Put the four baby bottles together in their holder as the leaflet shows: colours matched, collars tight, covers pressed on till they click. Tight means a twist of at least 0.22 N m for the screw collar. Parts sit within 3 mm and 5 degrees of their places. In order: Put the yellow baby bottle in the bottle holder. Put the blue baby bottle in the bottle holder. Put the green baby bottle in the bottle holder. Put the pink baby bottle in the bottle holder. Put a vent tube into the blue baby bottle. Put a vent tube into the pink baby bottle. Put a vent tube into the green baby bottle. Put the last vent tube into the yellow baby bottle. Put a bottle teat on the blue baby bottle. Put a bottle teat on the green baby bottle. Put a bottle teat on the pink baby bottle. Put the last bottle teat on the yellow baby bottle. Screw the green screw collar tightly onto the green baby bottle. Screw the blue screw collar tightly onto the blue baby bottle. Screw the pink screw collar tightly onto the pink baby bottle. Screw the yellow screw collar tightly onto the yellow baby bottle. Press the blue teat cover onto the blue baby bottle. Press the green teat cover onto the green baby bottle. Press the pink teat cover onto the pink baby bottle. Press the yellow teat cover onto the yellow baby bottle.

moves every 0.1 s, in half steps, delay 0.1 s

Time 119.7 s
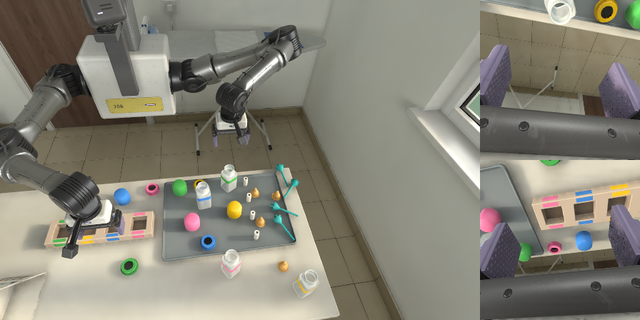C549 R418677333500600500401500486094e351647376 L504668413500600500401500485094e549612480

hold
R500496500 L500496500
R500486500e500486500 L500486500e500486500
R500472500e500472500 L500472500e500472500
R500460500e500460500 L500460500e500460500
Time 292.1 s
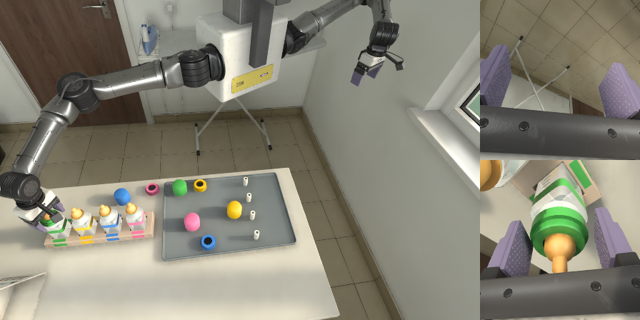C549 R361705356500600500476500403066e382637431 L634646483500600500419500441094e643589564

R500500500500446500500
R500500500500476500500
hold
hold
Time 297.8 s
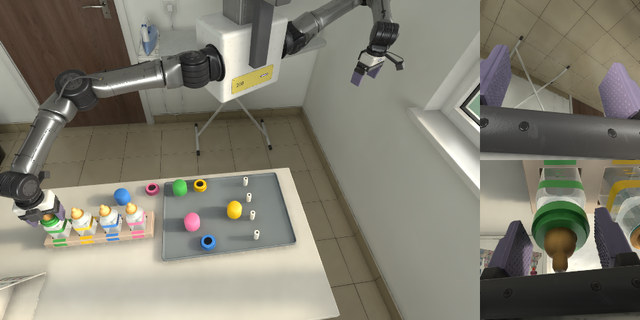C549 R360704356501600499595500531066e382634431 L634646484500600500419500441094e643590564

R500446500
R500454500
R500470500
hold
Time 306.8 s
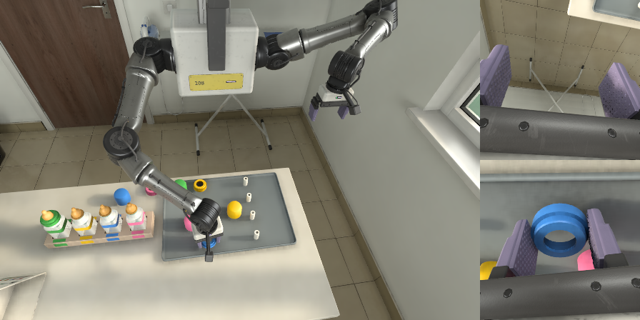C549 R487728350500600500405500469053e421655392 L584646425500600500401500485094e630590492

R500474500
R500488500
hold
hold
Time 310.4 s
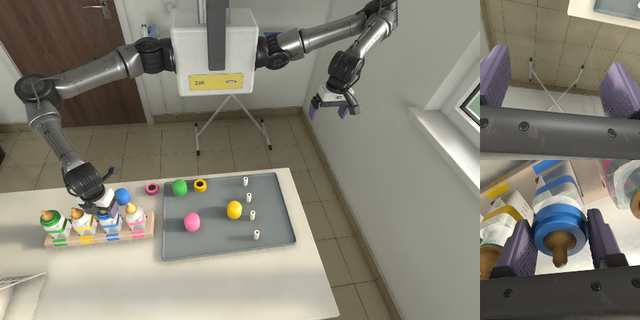C549 R403704362500600500599500487053e355636424 L584646425500600500401500485094e630589492

hold
hold
R500502500498536501500
R500502500498574501500e500498500
R501502502500602500500
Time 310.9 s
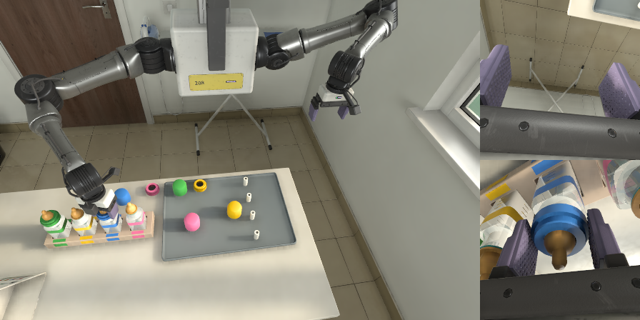C549 R402704362500600499598500479053e355636424 L584646425500600500401500485094e630589492

R501504502500616500500
R501504502500622500500e500502500
R501504502500622500500
R501504502500622500500
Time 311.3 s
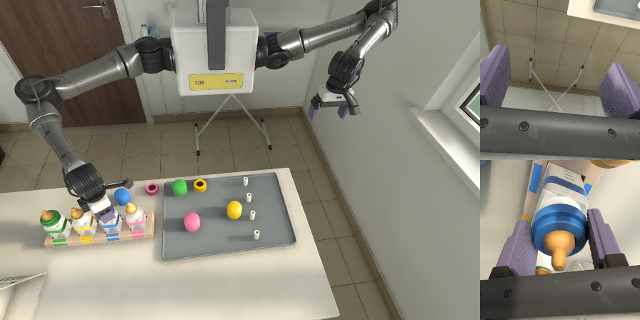C549 R403704362499600500554500416053e355636424 L584646425500600500401500485094e630589492

R501504502500624500500e500502500
R501504502499624498500
R501504502500624500500
R501504502500624500500e500500500
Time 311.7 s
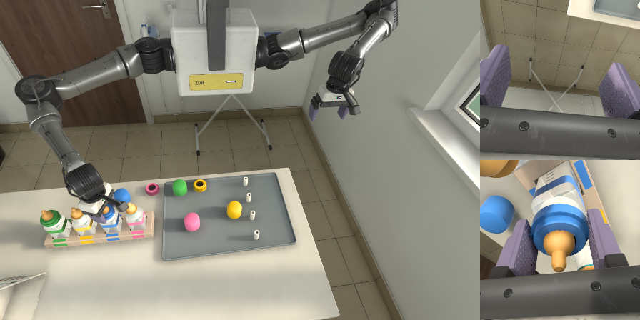C549 R403705362499600500470500405053e355636424 L584646425500600500401500485094e630589492

R501504502500624500500
R501504502500622500500
R501504502500622500500
R501504502500624500500e500502500
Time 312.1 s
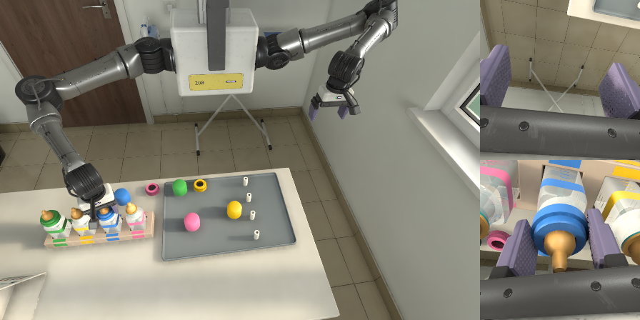C549 R403705362500600500407500463053e355637425 L584646425500600500401500485094e630589492

R501504502500624500500
R501504502500622500500
R501504502500622500500e500502500
R501504502500624500500
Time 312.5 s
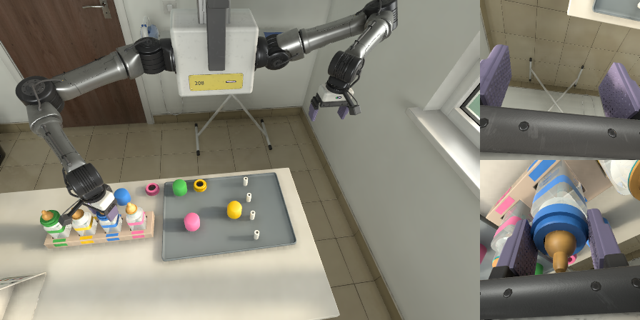C549 R403705362500600500412500547053e355638425 L584646425500600500401500485094e630590492

R501504502500624500500
R501504502500624500500e500502500
R501504502500620500500
R501504502500610500500
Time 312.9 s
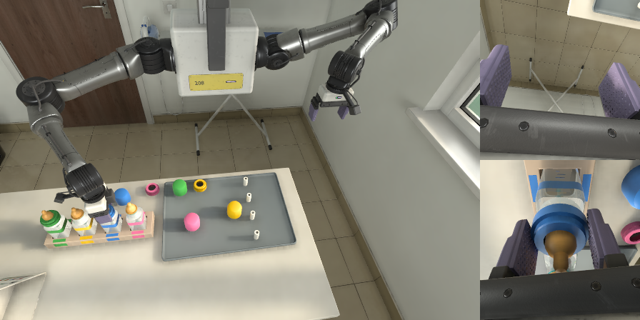C549 R402705362500600500481500598053e355638425 L584646425500600500401500485094e630590492

R501502502500594500500
R501502502500558500500
hold
R501502502502504499500
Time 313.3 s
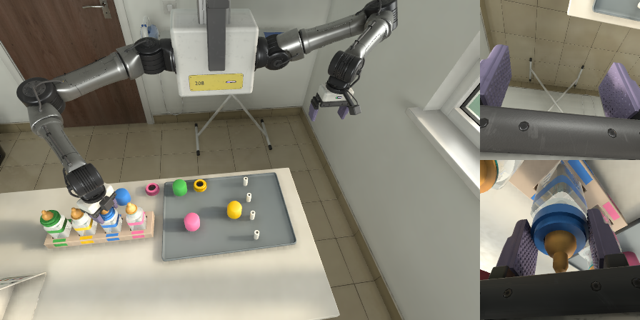C549 R402705362500600499543500590053e355639425 L584646425500600500401500485094e630590492

hold
hold
R501502502500500500515
R501502502500500500513
hold
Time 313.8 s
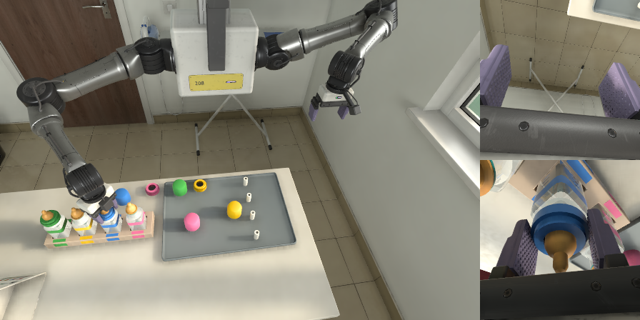C549 R402705362500600499545500589053e355639425 L584646425500600500401500485094e630590492

hold
hold
hold
R500500500500494500500
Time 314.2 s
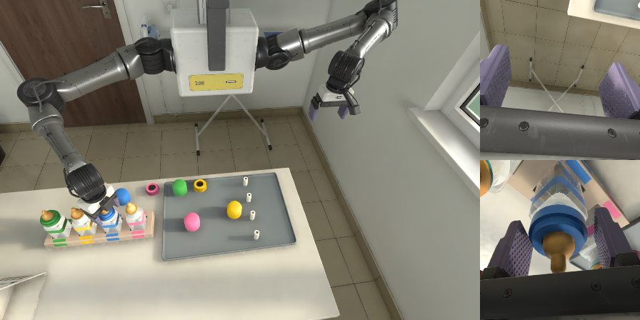C549 R403705362500600500545500589066e355639425 L584646425500600500401500485094e630590492

R500500500500464500500e498490501
R500500500500432500500
R500500500500406500500
R500500500500390500500
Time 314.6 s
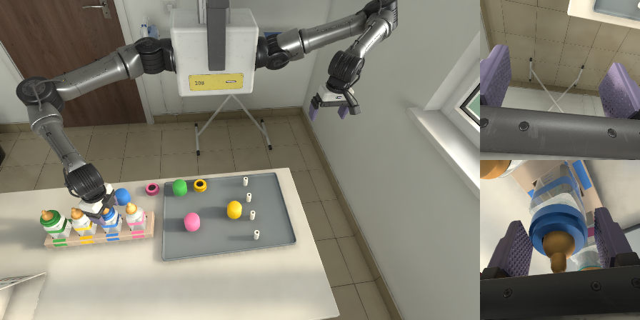C549 R403705362500600500514500599066e355638425 L584646425500600500401500485094e630590492

R500500500500384500500
R500500500500384500500e502494496
R500500500500384500500
R499500498500384500500
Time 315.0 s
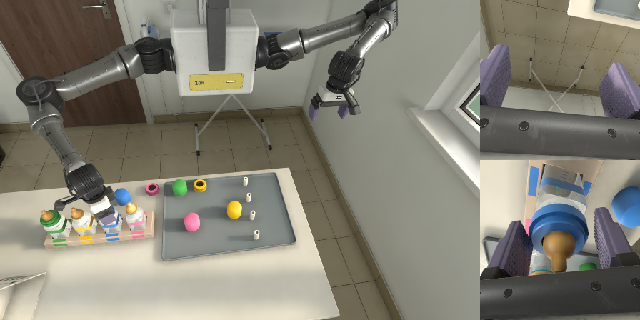C549 R403705362500600500437500578066e355638425 L584646425500600500401500485094e630589492

R500500500500382500500
R500500500500382500500
R500500500500382500500e502496496
R497500499501384502500
